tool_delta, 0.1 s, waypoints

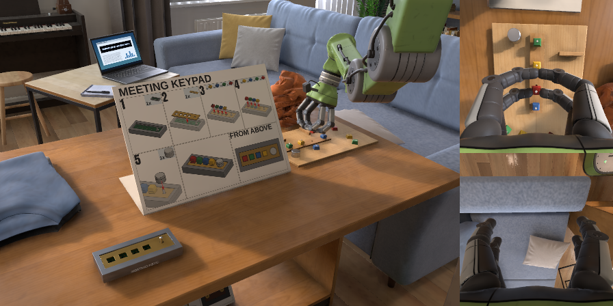R 938 367 1472, 0 100 0, -85 0 -53, 126, tips 18 -74 147, 18 74 147, -18 74 147, -18 -74 147. L 242 522 1167, -32 93 -19, -51 0 86, 0, tips 18 8 130, 18 -4 130, -18 -13 130, -18 13 130. Base. Camera 574, 0 46 89, 100 -1 0

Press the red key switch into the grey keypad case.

R500500500500500500500 L501496498500499500501t500497498i500506496m500505497r500495498 B500500500
